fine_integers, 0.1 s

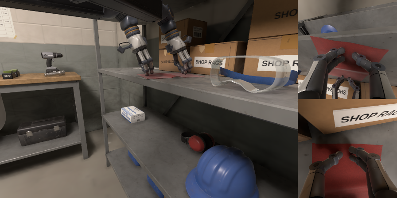R 739 -438 970, 8 -39 -92, -83 -53 15, 14, tips 0 -20 145, 12 11 147, -12 12 147. L 644 -286 970, 8 -35 -93, 83 54 -13, 16, tips 0 20 145, 12 -13 147, -12 -13 147. Camera 40 -444 1018, 94 24 -26, 24 -97 -1
73935,-43780,97034,24724,-13092,3740,1433,0,-1987,14516,1151,1111,14697,-1151,1201,14674,64388,-28594,96997,13473,25425,-4074,1587,0,1953,14522,1151,-1348,14707,-1152,-1339,14653

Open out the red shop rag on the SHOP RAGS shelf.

73729,-43950,96504,24682,-13036,3564,573,0,-1587,14614,1151,510,14699,-1151,702,14675,64206,-28750,96474,13487,25507,-4192,0,0,1559,14523,1152,-749,14606,-1151,-838,14653
